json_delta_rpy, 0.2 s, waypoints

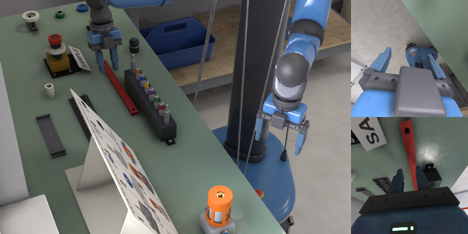R 387 -307 898, 14 20 -97, -82 58 0, 33. L 519 299 982, 0 0 -100, 0 -100 0, 94. Base. Camera 1588 572 1980, -67 -35 -65, -49 87 2

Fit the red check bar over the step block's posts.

{"right": {"position": {"x": -6.6, "y": -3.3, "z": -0.4}, "rotation": {"roll": -0.2, "pitch": 0.0, "yaw": 0.3}}, "left": {"position": {"x": 0.9, "y": 0.2, "z": -0.6}}, "base": {"forward": 0.0, "left": 0.1, "turn_left": 0.0}}
